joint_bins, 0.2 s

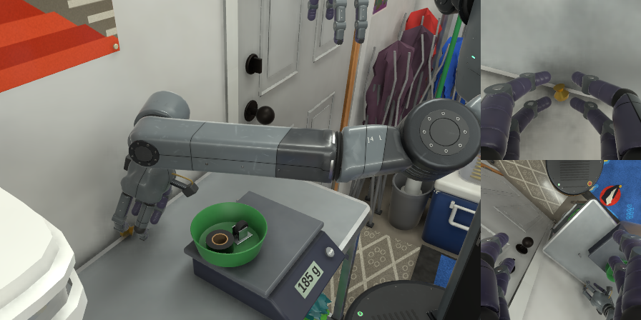R joints -5 138 28 119 -40 80 130, 427 -154 383, 0 0 -100, 0 100 0, 151, tips 22 -87 176, 22 87 176, -22 87 176, -22 -87 176. L joints 69 6 -48 32 -131 72 81, 874 28 49, 28 -14 -95, 45 89 0, 29, tips 23 24 176, 22 -24 176, -22 -24 176, -22 25 176. Torso joints 754. Camera 780 714 636, -14 -82 -55, -99 17 0

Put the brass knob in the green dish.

128 128 128 128 128 128 128 255 128 128 128 128 128 128 128 128 128 128 128 128 129 121 129 113 127 119 125 31 128 127 128 128 129 128 128 128 128 128 127 128 128
